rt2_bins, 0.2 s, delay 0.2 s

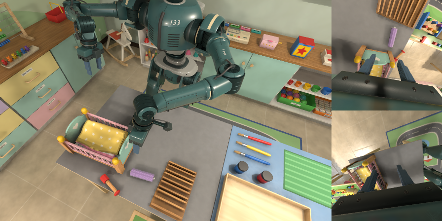R 415 -211 280, 18 1 -98, -98 -8 -18, 55. L 597 198 240, 16 -7 -98, 96 24 14, 61. Base. Camera 797 412 846, -52 -28 -81, -52 85 4

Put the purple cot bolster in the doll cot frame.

0 128 128 128 128 128 128 127 126 135 128 128 128 131 113 127 129 125
